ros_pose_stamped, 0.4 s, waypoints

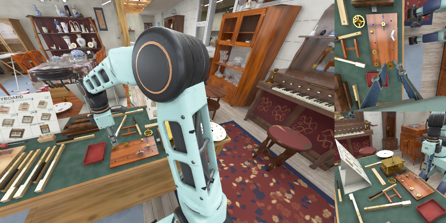R 443 212 167, -1 -1 -100, -99 -16 1, 25. Base. Camera 1 103 603, 76 -30 -58, -37 -93 0
pose: {position: {x: 0.4426, y: 0.2115, z: 0.1673}, orientation: {x: 0.762, y: -0.648, z: -0.001, w: 0.004}}
gripper: {position: 0.0247}
base: {forward: 0.0000, left: 0.0000, turn_left: 0.000}

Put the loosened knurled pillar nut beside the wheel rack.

pose: {position: {x: 0.4443, y: 0.2431, z: 0.1073}, orientation: {x: 0.725, y: -0.689, z: 0.000, w: 0.000}}
gripper: {position: 0.0000}
base: {forward: 0.0002, left: -0.0001, turn_left: 0.000}
